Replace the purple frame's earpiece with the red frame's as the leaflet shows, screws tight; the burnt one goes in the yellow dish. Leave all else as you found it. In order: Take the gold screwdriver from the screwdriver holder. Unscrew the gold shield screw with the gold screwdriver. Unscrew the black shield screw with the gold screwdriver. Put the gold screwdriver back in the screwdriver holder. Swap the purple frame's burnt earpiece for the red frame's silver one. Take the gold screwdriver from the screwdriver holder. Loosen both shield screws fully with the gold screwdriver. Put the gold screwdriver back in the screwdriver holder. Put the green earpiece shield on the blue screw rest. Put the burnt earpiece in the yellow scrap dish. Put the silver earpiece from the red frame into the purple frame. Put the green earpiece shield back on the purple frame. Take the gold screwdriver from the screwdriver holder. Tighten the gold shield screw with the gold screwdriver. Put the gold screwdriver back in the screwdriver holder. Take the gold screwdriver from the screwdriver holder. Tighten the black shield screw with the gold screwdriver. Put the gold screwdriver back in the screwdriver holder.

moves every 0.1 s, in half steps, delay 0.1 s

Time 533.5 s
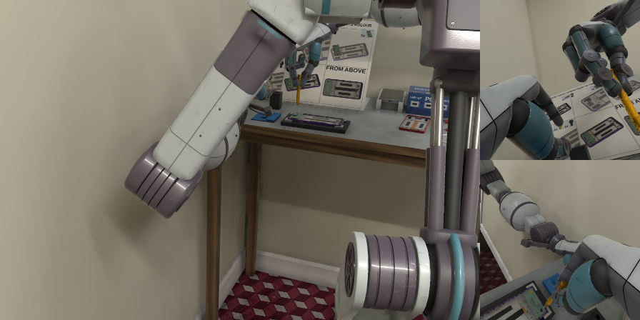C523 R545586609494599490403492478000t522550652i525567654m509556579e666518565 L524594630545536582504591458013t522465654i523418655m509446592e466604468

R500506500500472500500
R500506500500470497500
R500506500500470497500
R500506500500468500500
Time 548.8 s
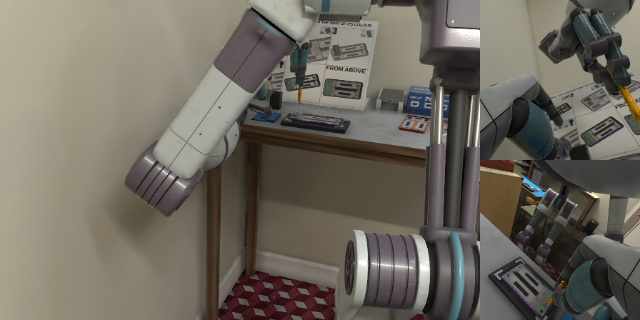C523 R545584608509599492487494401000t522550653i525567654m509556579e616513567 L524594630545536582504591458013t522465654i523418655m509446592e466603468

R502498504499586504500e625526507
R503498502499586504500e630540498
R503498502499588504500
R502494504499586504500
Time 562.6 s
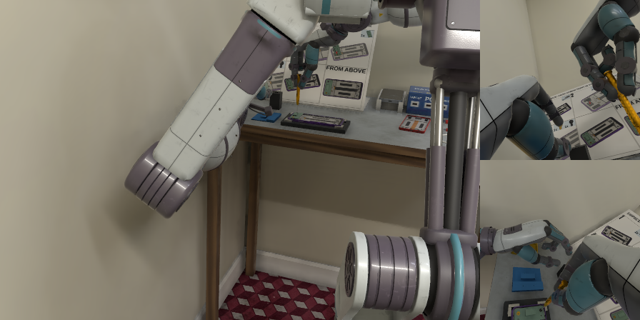C523 R546586609489599502436491576000t522549653i525566654m509556579e678505562 L524594630545536582504591458013t522465654i523418655m509446592e466604468

R502508501499492502500
hold
hold
hold
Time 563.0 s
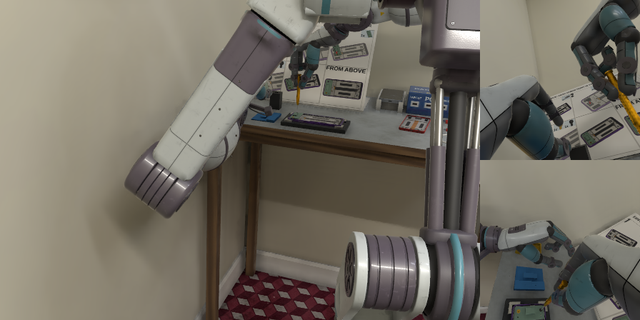C523 R546586609488599501432491573000t522549653i525566654m509556579e678504562 L524594630545536582504591458013t522465654i523418655m509446592e466604468

R500506500
R500502500
R501500498
R503500500
R502498501
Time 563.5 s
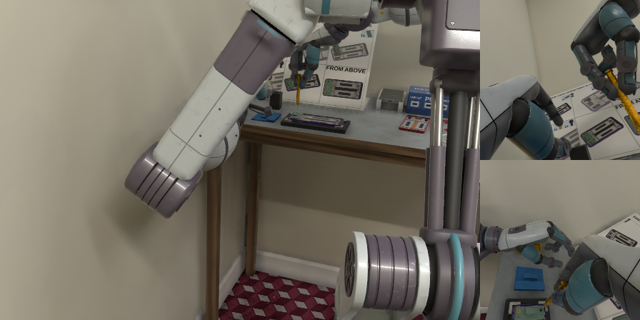C523 R546586609488599501432491573000t522549653i525566654m509556579e679504562 L524594630545536582504591458013t522465654i523418655m509446592e466604468

hold
R500498500
hold
hold
hold
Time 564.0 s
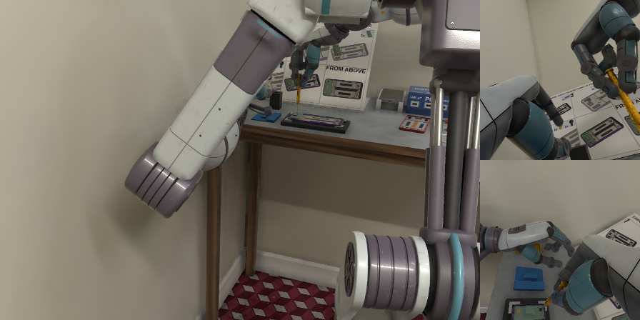C523 R546586609488599501432491573000t522549653i525566654m509556579e679503562 L524594630545536582504591458013t522465654i523418655m509446592e466604468

R500498500
R500494500
R500494500500508500500
R500498500500518500500
R498500499500530500500
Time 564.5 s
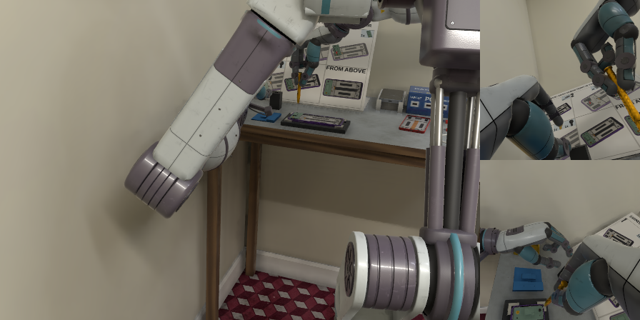C523 R546585609488599501437491577000t522549653i525566654m509556579e679504562 L524594630545536582504591458013t522465654i523418655m509446592e466604468

R500496497501540498500
R500498497501552498500
R497498498501562498500
R496500495501572498500
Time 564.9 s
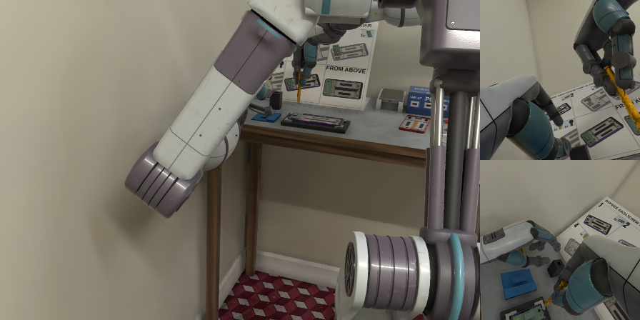C523 R547584609489599505464492593000t522549653i525566654m509556579e676508563 L524594630545536582504591458013t522465654i523418655m509446592e466604468

R496500495500582497500
R495500497500586497500
R495500497501586496500
R495500497501586496500e390512514
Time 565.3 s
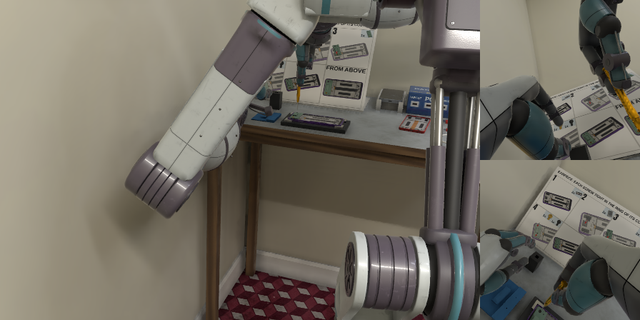C523 R546584609493599509522493597000t523549653i525566654m509556579e661514567 L524594630544536582504591458013t522465654i523418655m509446592e466604468

R493500495501586496500
R493500495501586496500
R493504495498586496500e394506502
R496502499498588496500e394446502
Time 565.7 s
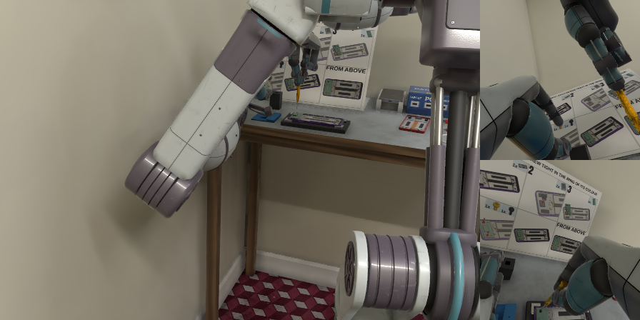C523 R546584608500599511576493565000t523549653i525566654m509556579e640519569 L524594630544536582504591458013t522465654i523418655m509446592e466604468

R494498501501588496500e393416499
R494496501501586496500e401426492
R496498499497586498500e412450487
R496496502498586499500e424464486
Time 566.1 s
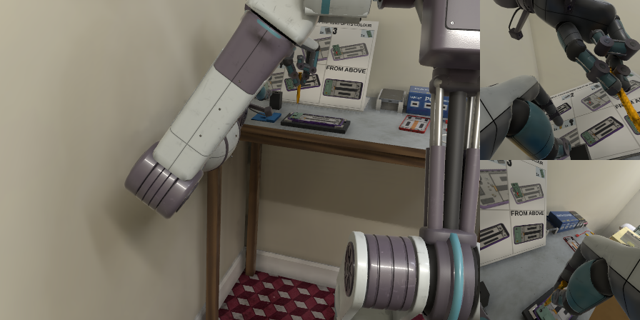C523 R545585608508599508599492506000t523549653i525566654m509556579e619507568 L524594630544536582504591458013t522465654i523418655m509446592e466604468

R498498503498586499500e434482486
R498500503497586500500e449496486
R497496505497586500500e462504488
R498502503497586500500
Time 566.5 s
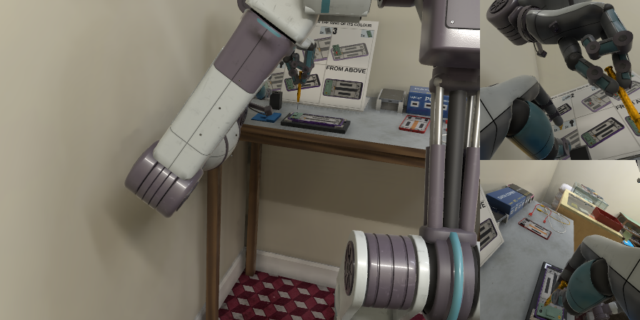C523 R545584608511599502583492446000t523549653i525566654m509556579e605502565 L524593631545536582504591458013t522465654i523418655m509446592e466603468

R498502503500586500500
R499498504500586500500e525546506
R502500504499586502500e548552509
R504502505498588503500
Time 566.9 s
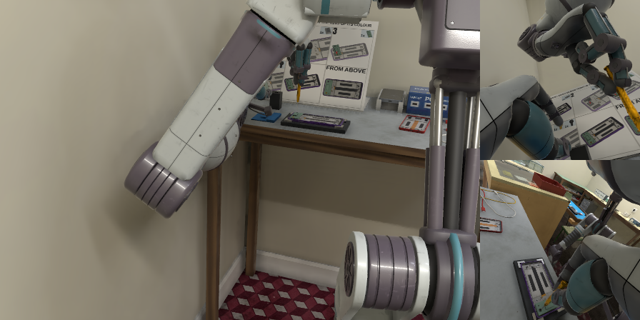C523 R544584608511599495535492407000t523549653i525566654m509556579e605509565 L524594630545536582504591458013t522465654i523418655m509446592e466604468

R504498505499588502500
R503500502499586502500
R500498503499586504500
R502500504499588504500e629522507
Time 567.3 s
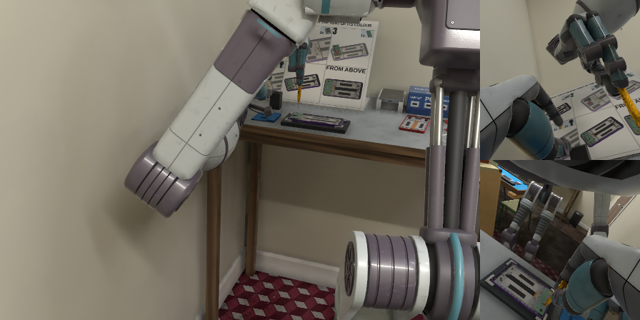C523 R545584609506599490472492404000t523549653i525566654m509556579e621515568 L524594630545536582504591458013t522465654i523418655m509446592e466604468

R505500503499588504500e636534497
R505500503499586504500
R503498502499586504500
R503498500501578506500
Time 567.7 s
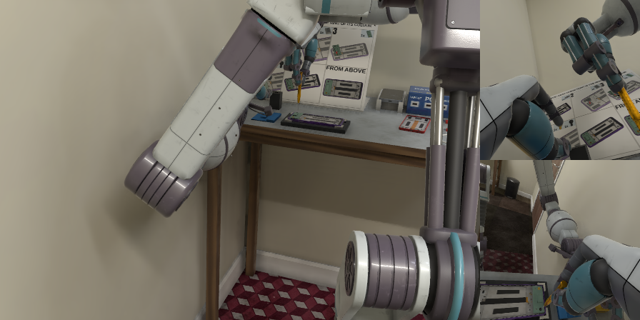C523 R545584610500599489420493440000t523549653i525566654m509556579e647519568 L524594630545536582503591458013t522465654i523418655m509446592e466603468

R504498498501568506500
R504498498501558506500
R501500498500548503500
R500500500500536503500
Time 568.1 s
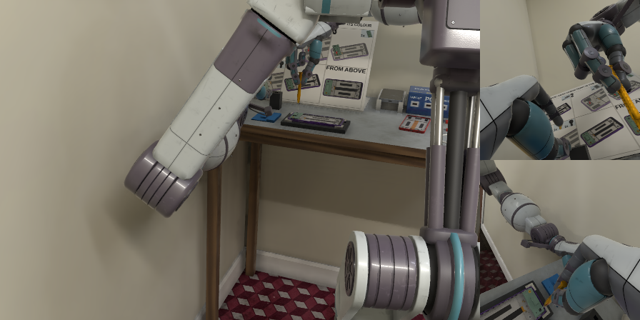C523 R546584609494599491402492484000t523549653i525566654m509556579e667516565 L524594630545536582504591458013t522465654i523418655m509446592e466603468

R498498499500524503500
R501500498
R502502501502498501500
R500506500502490501500
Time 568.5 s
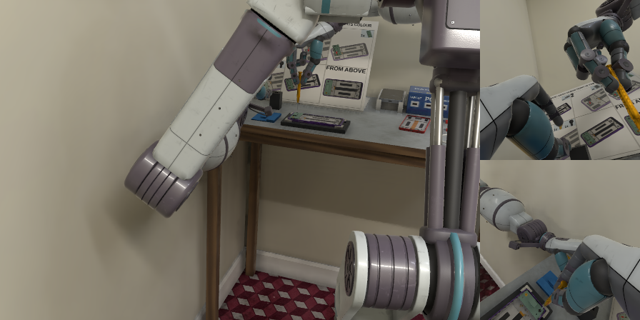C523 R546584609492599492400492498000t523549653i525566654m509556579e672512564 L524594630545536582504591458013t522465654i523418655m509446592e466604468

R499504502502488501500
R499502502500490500500
R500502500500492500500
hold
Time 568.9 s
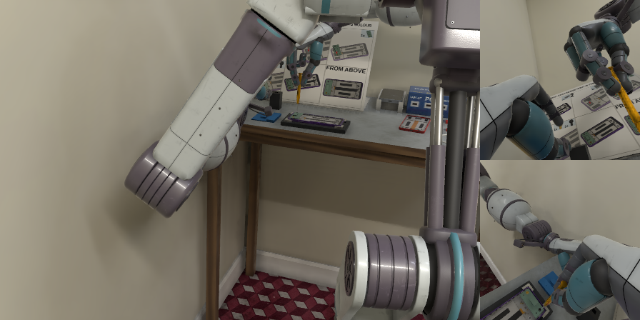C523 R545585610492599492401491490000t523549653i525566654m509556579e671515564 L524594630545536582504591458013t522465654i523418655m509446592e466604468

R500500500
hold
hold
R500502500498498499500
R501504498498496499500
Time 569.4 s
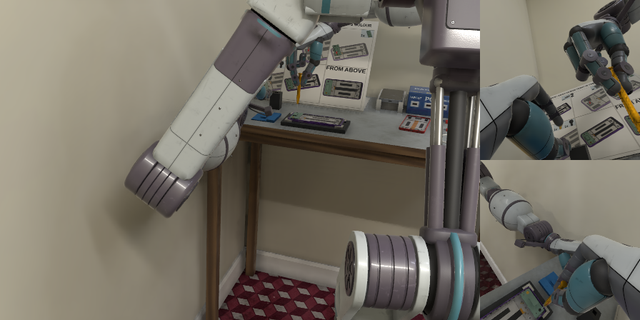C523 R545585609492599492401491489000t523549653i525566654m509556579e670515564 L524594630545536582504591458013t522465654i523418655m509446592e466604468

R501506498500496500500
R500504500500496500500
R499504502500494500500
R499504502500494500500
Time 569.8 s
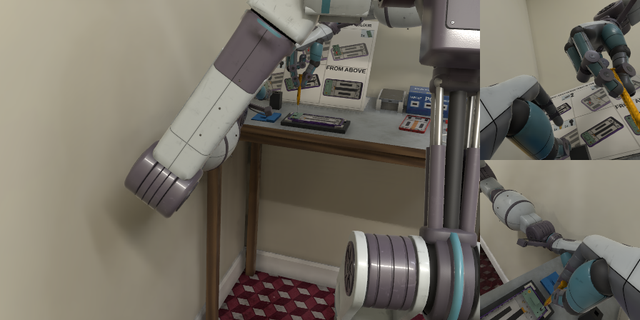C523 R546586609492599491401491486000t523549653i525566654m509556579e670516564 L524594630545536582504591458013t522465654i523418655m509446592e466604468

hold
R500504500
hold
hold
